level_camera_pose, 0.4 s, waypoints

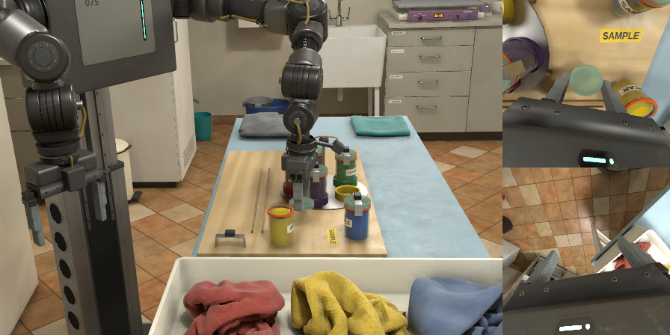R -326 455 933, 0 100 0, 68 0 74, 110. L 100 597 1321, 0 100 0, -30 0 -95, 59. Base. Camera 1522, -1 36 93, 100 4 0
R419614483500600500568500574110 L525649580500600500470500405059 B500500500

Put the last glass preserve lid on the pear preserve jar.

R418614483 L514635568500600500472500404049
